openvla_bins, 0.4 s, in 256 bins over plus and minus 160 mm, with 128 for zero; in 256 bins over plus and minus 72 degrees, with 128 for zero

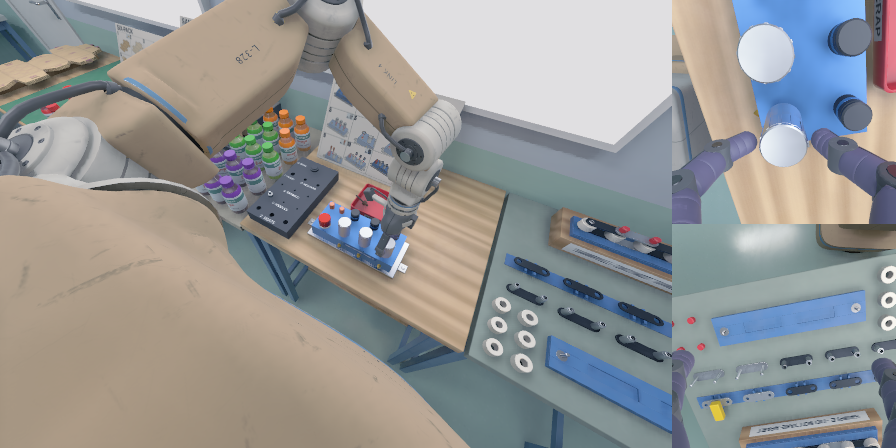R 614 221 212, 0 57 82, -72 -57 40, 126, tips 0 -74 146, 0 74 147. L 129 47 585, 0 57 82, 62 -64 44, 39, tips 0 28 146, 0 -28 146. Base. Head 44 55. Camera 576, 0 -57 -82

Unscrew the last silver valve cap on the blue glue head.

128 128 128 128 128 128 255 128 128 128 128 128 128 128 128 128 128 172 192 80 128 128 128 128 128 128 128 128 128 128 128
